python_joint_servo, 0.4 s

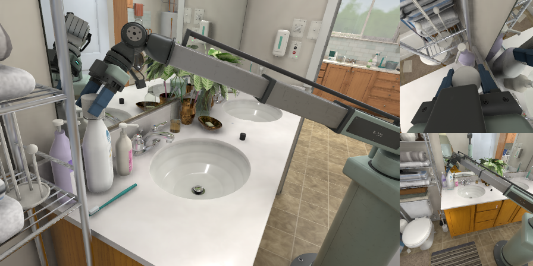R joints 11 106 283 283 26 -75 -41, 1181 -118 244, 56 33 -76, 50 -86 -1, 55. Camera 1122 523 480, -33 -84 -43, -94 32 11
arm.servo_j([0.186, 1.843, 0.283, 0.283, 0.459, -1.306, -0.711])
arm.gripper.move(0.055)

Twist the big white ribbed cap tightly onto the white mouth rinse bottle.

arm.gripper.move(0.076)
